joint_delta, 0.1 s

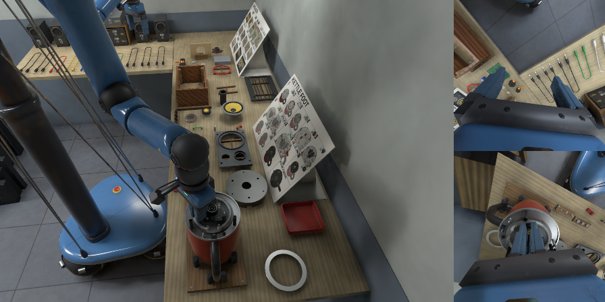R joints 91 20 83 0 -103 -89, 68 -693 218, 0 0 -100, 5 100 0, 9. L joints 12 18 97 0 -114 -3, 520 309 271, 0 0 -100, -16 99 0, 94. Torso joints 827. Base. Camera -156 -1033 841, 49 51 -70, 72 -69 0

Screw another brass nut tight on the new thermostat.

R499496506500498770491 L500500499500500500500 B500500500
